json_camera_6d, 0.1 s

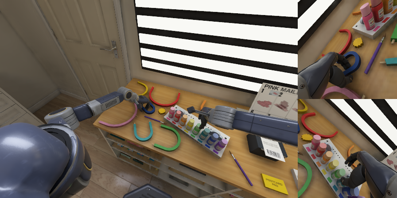R 278 125 603, 1 70 72, 36 -67 65, 44, tips 15 17 124, 24 76 125, 6 76 125, -10 40 66, -21 39 60. L -34 73 824, 0 70 71, -79 44 -42, 25, tips 15 -27 123, 23 -67 125, 6 -67 125, -10 -41 60, -22 -40 54. Base. Camera 656, 0 -70 -72
{"right": {"position": [0.278, 0.125, 0.603], "rotation": [-0.934, -0.253, 0.253, 0.357, -0.673, 0.648], "gripper": 0.044, "thumb": [0.015, 0.017, 0.124], "index": [0.024, 0.076, 0.125], "middle": [0.006, 0.076, 0.125], "ring": [-0.010, 0.040, 0.066], "little": [-0.021, 0.039, 0.060]}, "left": {"position": [-0.034, 0.073, 0.824], "rotation": [0.608, 0.566, -0.557, -0.794, 0.436, -0.423], "gripper": 0.025, "thumb": [0.015, -0.027, 0.123], "index": [0.023, -0.067, 0.125], "middle": [0.006, -0.067, 0.125], "ring": [-0.010, -0.041, 0.060], "little": [-0.022, -0.040, 0.054]}, "base": [0.000, 0.000, 0.000]}

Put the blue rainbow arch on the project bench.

{"right": {"position": [0.277, 0.125, 0.603], "rotation": [-0.934, -0.253, 0.253, 0.357, -0.673, 0.648], "gripper": 0.043, "thumb": [0.015, 0.018, 0.124], "index": [0.024, 0.076, 0.125], "middle": [0.006, 0.076, 0.125], "ring": [-0.010, 0.040, 0.066], "little": [-0.021, 0.039, 0.060]}, "left": {"position": [-0.034, 0.068, 0.817], "rotation": [0.607, 0.564, -0.559, -0.794, 0.435, -0.424], "gripper": 0.040, "thumb": [0.015, -0.018, 0.125], "index": [0.023, -0.075, 0.126], "middle": [0.006, -0.074, 0.126], "ring": [-0.010, -0.041, 0.062], "little": [-0.021, -0.038, 0.057]}, "base": [0.000, 0.000, 0.000]}
